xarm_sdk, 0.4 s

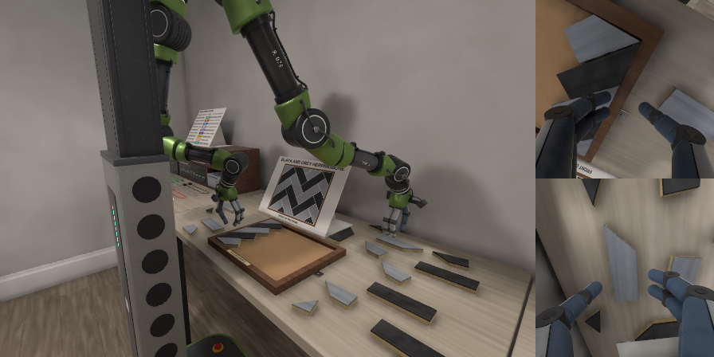R 619 -376 864, -1 0 -100, -100 3 1, 60, tips 0 -39 145, 12 39 146, -12 39 146. L 211 72 863, 7 -10 -99, -37 92 -12, 36, tips 0 27 146, 12 -26 146, -12 -26 146. Base. Camera -252 -744 1235, 61 77 -21, 78 -62 -1
right.set_servo_cartesian([618.9, -376.1, 864.4, 179.6, 0.2, -92.0])
right.set_gripper_position(406)
right.move_thumb(0.0, -38.7, 145.2)
right.move_index(11.5, 38.6, 146.3)
right.move_middle(-11.5, 38.6, 146.4)
left.set_servo_cartesian([210.9, 72.2, 863.2, -173.0, 1.8, -158.1])
left.set_gripper_position(245)
left.move_thumb(0.0, 27.3, 145.6)
left.move_index(11.5, -26.2, 146.2)
left.move_middle(-11.5, -26.2, 146.3)
base.move(0.0, 0.0, 0.0)

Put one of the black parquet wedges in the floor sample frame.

right.set_gripper_position(405)
right.move_thumb(0.0, -38.5, 145.3)
right.move_index(11.5, 38.8, 146.3)
right.move_middle(-11.5, 38.3, 146.4)
left.set_servo_cartesian([222.3, 97.8, 863.9, -172.6, 0.9, -139.0])
left.set_gripper_position(244)
left.move_thumb(0.0, 28.0, 145.0)
left.move_index(11.5, -26.1, 146.3)
left.move_middle(-11.5, -26.0, 146.4)
base.move(-0.1, 0.0, 0.0)
